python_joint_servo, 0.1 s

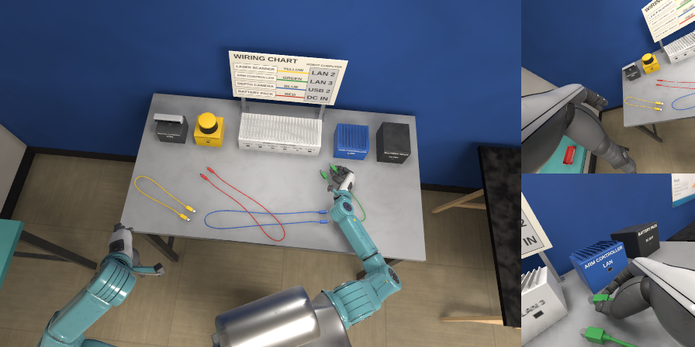R joints 1 38 0 95 -19 -44 135, 529 -521 36, 86 6 -50, 9 -100 3, 1, tips 16 35 125, 16 59 126, 6 44 69. L joints 125 48 -59 110 94 -115 61, 391 227 488, 0 0 -100, -100 0 0, 96, tips 15 12 123, 21 -106 124, 4 -106 125. Torso joints 340. Base. Camera 85 21 1434, 36 -17 -92, -41 -91 1
right.servo_j([0.016, 0.671, 0.005, 1.663, -0.337, -0.769, 2.358])
right.gripper.move(0.001)
right.move_thumb(0.016, 0.035, 0.125)
right.move_index(0.016, 0.059, 0.126)
right.move_middle(0.006, 0.044, 0.069)
left.servo_j([2.181, 0.839, -1.036, 1.915, 1.634, -2.008, 1.065])
left.gripper.move(0.096)
left.move_thumb(0.015, 0.012, 0.123)
left.move_index(0.021, -0.106, 0.124)
left.move_middle(0.004, -0.106, 0.125)
torso.move(0.340)
base.move(0.000, 0.000, 0.000)

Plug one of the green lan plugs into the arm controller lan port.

right.servo_j([0.014, 0.703, 0.013, 1.712, -0.288, -0.812, 2.333])
right.gripper.move(0.000)
right.move_thumb(0.016, 0.044, 0.122)
right.move_index(0.017, 0.050, 0.124)
right.move_middle(0.006, 0.044, 0.067)
